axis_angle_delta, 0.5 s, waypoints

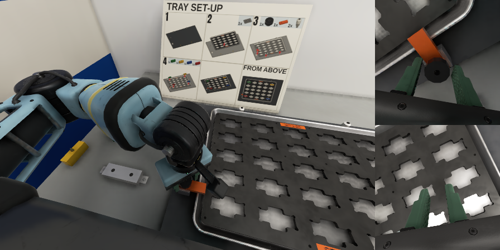R 436 -488 140, 48 -12 -87, -22 -98 1, 24. L 330 55 59, 1 0 -100, -68 73 -1, 46. Base. Camera 192 17 432, 66 15 -73, 22 -98 0

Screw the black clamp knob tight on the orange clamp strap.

right position: 0.0 0.0 0.0
left position: 0.0 0.0 0.0; rotation: -0.01 0.00 1.00 59.5; gripper: 4.6
base: 0.0 0.0 0.0
